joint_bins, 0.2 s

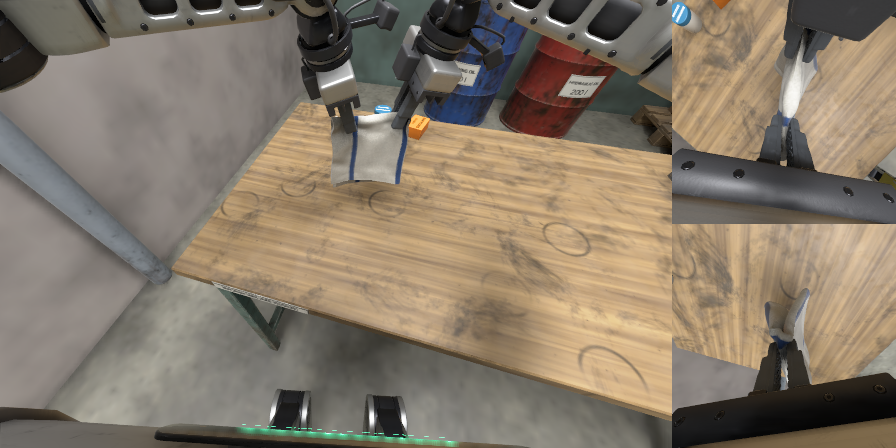R joints 95 27 -83 77 -86 83 126, 555 -86 223, 16 24 -96, -95 -21 -21, 9. L joints 103 19 -96 83 -85 70 -15, 533 2 225, 27 -25 -93, -95 -21 -22, 8. Torso joints 395. Base. Head 3 52. Camera 116 4 462, 62 3 -78, 5 -100 0

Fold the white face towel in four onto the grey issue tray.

128 128 128 128 128 128 128 12 128 128 128 128 128 128 128 9 128 128 128 128 128 128
